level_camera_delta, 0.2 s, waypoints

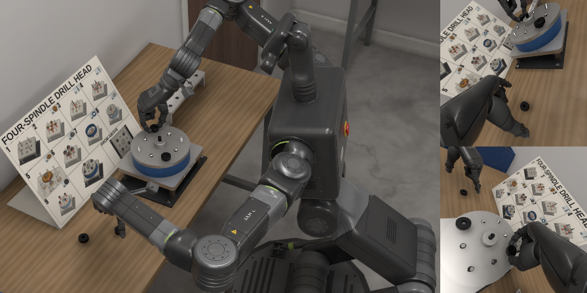R -193 1261 1425, 0 100 -1, -96 0 -29, 9, tips 7 29 124, 21 63 125, 7 45 69, -10 42 62, -22 41 56. L -273 1324 1138, 0 100 0, 32 0 -95, 72, tips 15 12 123, 15 -106 124, 6 -44 74, -10 -40 66, -21 -39 60. Camera 1391, 0 68 73, 100 0 0

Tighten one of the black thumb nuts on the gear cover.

R501500500500501500491t510509498i495492498m500500499r500500500l500500500 L501500501500500500499t500500500i500500500m500500500l499500499
